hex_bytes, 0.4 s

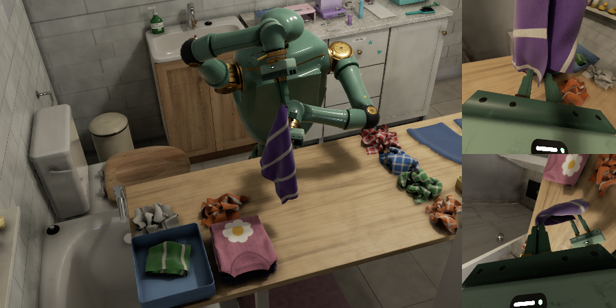R 109 788 1258, 14 84 -52, -67 47 58, 2. L 102 1045 1293, -31 34 -89, -94 4 34, 24. Base. Camera 1243, -4 62 79, 100 7 0

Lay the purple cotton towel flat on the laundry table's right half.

800800800800800800F8080480A7F9800800800DEA800800800
